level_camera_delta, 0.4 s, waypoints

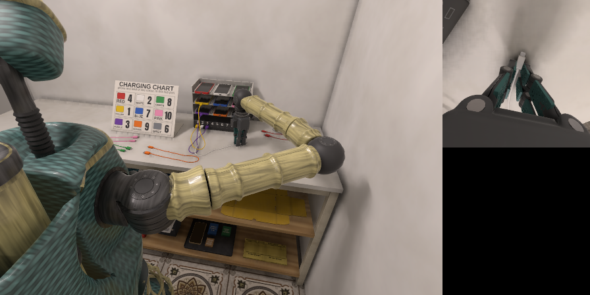R 111 614 1025, 1 100 1, 37 1 -93, 12. Base. Camera 1392, 1 54 84, 100 -3 0

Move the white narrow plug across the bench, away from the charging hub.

R502483489500502500497 B500500500
